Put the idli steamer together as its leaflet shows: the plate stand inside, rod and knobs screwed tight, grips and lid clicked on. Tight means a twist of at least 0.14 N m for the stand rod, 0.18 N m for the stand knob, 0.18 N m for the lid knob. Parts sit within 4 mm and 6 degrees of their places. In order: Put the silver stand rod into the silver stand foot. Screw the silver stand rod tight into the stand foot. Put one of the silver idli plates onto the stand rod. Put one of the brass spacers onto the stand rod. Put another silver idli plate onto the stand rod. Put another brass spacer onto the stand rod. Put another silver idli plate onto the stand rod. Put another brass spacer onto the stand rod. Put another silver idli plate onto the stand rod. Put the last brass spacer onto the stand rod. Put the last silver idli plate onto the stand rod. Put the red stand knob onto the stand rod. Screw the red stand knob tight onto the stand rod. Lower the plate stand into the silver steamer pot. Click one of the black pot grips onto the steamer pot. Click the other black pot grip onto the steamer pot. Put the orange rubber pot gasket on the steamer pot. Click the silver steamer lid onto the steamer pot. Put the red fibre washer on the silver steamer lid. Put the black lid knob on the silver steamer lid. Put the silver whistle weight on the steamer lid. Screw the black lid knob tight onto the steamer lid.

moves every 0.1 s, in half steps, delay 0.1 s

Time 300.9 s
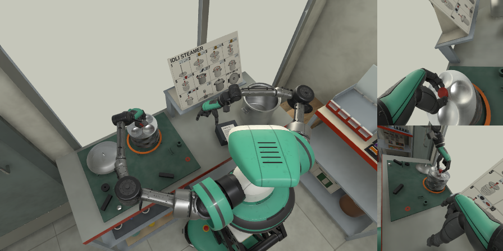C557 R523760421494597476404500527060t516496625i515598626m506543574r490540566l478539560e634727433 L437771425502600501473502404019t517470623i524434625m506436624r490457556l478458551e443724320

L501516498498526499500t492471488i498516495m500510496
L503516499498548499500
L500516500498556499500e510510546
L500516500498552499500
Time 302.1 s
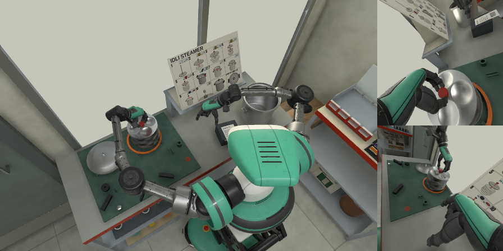C557 R523760421494597476404501527060t516496625i515598626m506543574r490540566l478539560e634727433 L437770425500600500438500421023t517472624i525432625m506435624r490457556l478458551e445726329

L501500498500492500500t499502500i500498500m500498500
L501502498500456500500t499507500i500495500m500494500r500501501l500501501
L498500499500418500500t499512500i500490500m500486501r500501502e487480432
L501498498500406500500i499492500m500489501r500502506l500501504
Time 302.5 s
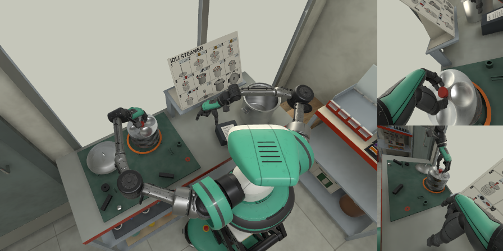C557 R523761421494597476404501527060t516496625i515598626m506543574r490540566l478539560e634727433 L436771425500600499457499410032t516477624i525428625m506430624r490457556l478459551e444725326

L503496499502408501500i499496500m500494501r500501504l501501503
L504498502502410501500r500502506l501501506
L504498502500410500500r500501505e504470495
L502498501500416500500l500501504
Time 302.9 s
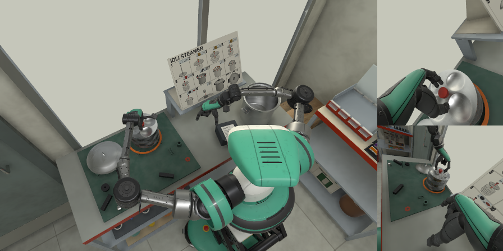C557 R523760421494597476404501527060t516496625i515598626m506543574r490540566l478539560e634727433 L437771425501600499531499405048t515485624i524422625m506421625r490460564l479461557e444718317

L499498502502448501500r500500502l500500502
hold
L498500499
hold
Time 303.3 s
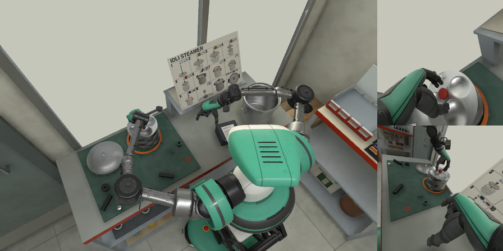C557 R523761421494597476404501527060t516496625i515598626m506543574r490540566l478539560e634727433 L437771425500600500551500414048t515485624i524422625m506421625r490460566l478461559e444716318

hold
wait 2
L504502500
L508502502498500499500
L506502501
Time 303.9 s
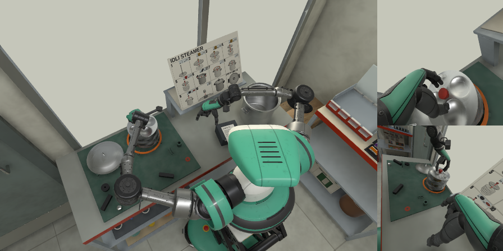C557 R523760421494597476404501527060t516496625i515598626m506543574r490540566l478539560e634727433 L437771425500600500551500414048t515485624i524422625m506421625r490460566l478461559e444716318

hold
hold
hold
R500478500 Lt500494500i500505500m501506500
